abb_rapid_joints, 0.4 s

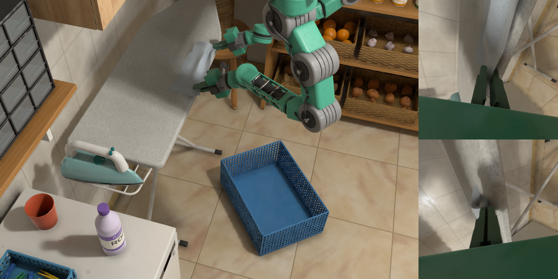R joints -36 -61 30 107 110 43 151, 341 -141 893, 87 0 -50, -50 0 -87, 2. L joints -39 -55 20 112 111 46 149, 342 128 892, 87 -1 -50, -50 1 -87, 8. Torso joints 394. Base. Camera -123 1463 2218, 19 -63 -76, -96 -29 0
T_ROB_R: MoveAbsJ [-35.9,-61.4,30.2,107.1,110.2,42.8,151.4], vmax, fine, tool0;
T_ROB_R: g_MoveTo 2.3;
T_ROB_L: MoveAbsJ [-38.5,-54.5,20.4,112.3,111.4,46.0,148.7], vmax, fine, tool0;
T_ROB_L: g_MoveTo 8.4;
Set_torso [394.2];
Set_base [0.0,0.0,0.0];

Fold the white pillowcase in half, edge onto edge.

T_ROB_R: MoveAbsJ [-35.9,-61.4,30.3,107.1,110.4,42.9,151.2], vmax, fine, tool0;
T_ROB_R: g_MoveTo 14.4;
T_ROB_L: g_MoveTo 14.4;
Set_base [0.0,0.1,0.0];
